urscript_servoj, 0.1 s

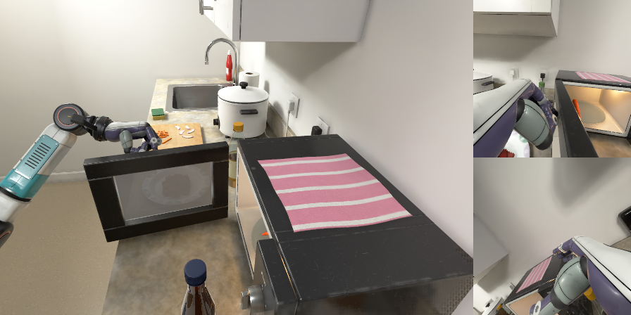R joints 39 12 -24 142 25 -73 98, 437 47 1285, 23 97 -10, 97 -21 15, 93, tips 15 -10 122, 21 103 119, 4 105 123, -13 105 119, -28 101 98. L joints -15 51 67 95 96 -74 8, 363 596 1155, 53 -56 -63, -84 -44 -32, 0, tips 22 -45 80, 17 -51 119, 6 -36 87, -9 -32 79, -19 -33 70. Torso joints 447. Camera 452 -35 1524, 17 84 -52, 98 -18 3
servoj([0.6744, 0.2071, -0.4207, 2.4787, 0.4391, -1.2785, 1.7035]) # right
rq_move(0) # right
set_thumb([0.015, -0.010, 0.122]) # right
set_index([0.021, 0.103, 0.119]) # right
set_middle([0.004, 0.105, 0.123]) # right
set_ring([-0.013, 0.105, 0.119]) # right
set_little([-0.028, 0.101, 0.098]) # right
servoj([-0.2634, 0.8880, 1.1706, 1.6572, 1.6784, -1.2951, 0.1413]) # left
rq_move(255) # left
set_thumb([0.022, -0.045, 0.080]) # left
set_index([0.017, -0.051, 0.119]) # left
set_middle([0.006, -0.036, 0.087]) # left
set_ring([-0.009, -0.032, 0.079]) # left
set_little([-0.019, -0.033, 0.070]) # left
set_torso([0.447])

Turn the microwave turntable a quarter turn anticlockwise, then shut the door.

servoj([-0.2472, 0.7797, 1.1378, 1.8372, 1.6281, -1.1998, 0.2104]) # left
set_thumb([0.021, -0.045, 0.080]) # left
set_index([0.017, -0.052, 0.119]) # left
set_ring([-0.009, -0.032, 0.078]) # left
set_little([-0.019, -0.032, 0.071]) # left
